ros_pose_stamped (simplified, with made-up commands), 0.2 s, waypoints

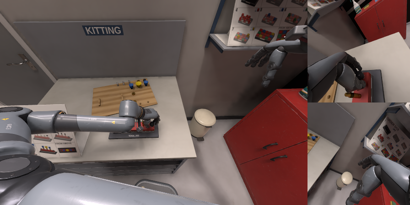R 521 -294 1267, 0 0 -100, 100 0 0, 96, tips 17 -13 122, 29 106 123, 6 107 125, -18 107 121. L 437 81 928, -2 0 -100, -68 73 2, 31, tips 17 -23 124, 26 -71 125, 6 -71 125, -13 -40 66. Base. Head 10 50. Camera 126 14 1500, 63 11 -77, 17 -98 0
right_pose: {position: {x: 0.5209, y: -0.2936, z: 1.2670}, orientation: {x: -0.708, y: -0.706, z: -0.001, w: 0.001}}
right_gripper: {position: 0.0960}
right_thumb: {thumb_x: 0.0168, thumb_y: -0.0127, thumb_z: 0.1219}
right_index: {index_x: 0.0291, index_y: 0.1060, index_z: 0.1235}
right_middle: {middle_x: 0.0056, middle_y: 0.1070, middle_z: 0.1246}
right_ring: {ring_x: -0.0180, ring_y: 0.1068, ring_z: 0.1211}
left_pose: {position: {x: 0.4365, y: 0.0808, z: 0.9278}, orientation: {x: 0.366, y: -0.930, z: -0.005, w: 0.009}}
left_gripper: {position: 0.0314}
left_thumb: {thumb_x: 0.0169, thumb_y: -0.0229, thumb_z: 0.1240}
left_index: {index_x: 0.0257, index_y: -0.0711, index_z: 0.1249}
left_middle: {middle_x: 0.0056, middle_y: -0.0705, middle_z: 0.1246}
left_ring: {ring_x: -0.0131, ring_y: -0.0402, ring_z: 0.0665}
base: {forward: 0.0000, left: 0.0000, turn_left: 0.000}
head: {pan: 0.174, tilt: 0.872}

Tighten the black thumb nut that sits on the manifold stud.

right_pose: {position: {x: 0.5207, y: -0.2955, z: 1.2659}, orientation: {x: -0.708, y: -0.706, z: -0.001, w: 0.001}}
left_pose: {position: {x: 0.4396, y: 0.0797, z: 0.9289}, orientation: {x: 0.570, y: -0.822, z: -0.001, w: 0.001}}
left_gripper: {position: 0.0315}
left_thumb: {thumb_x: 0.0163, thumb_y: -0.0218, thumb_z: 0.1237}
left_index: {index_x: 0.0255, index_y: -0.0704, index_z: 0.1250}
left_middle: {middle_x: 0.0056, middle_y: -0.0707, middle_z: 0.1246}
left_ring: {ring_x: -0.0132, ring_y: -0.0402, ring_z: 0.0662}
base: {forward: 0.0001, left: 0.0001, turn_left: 0.000}
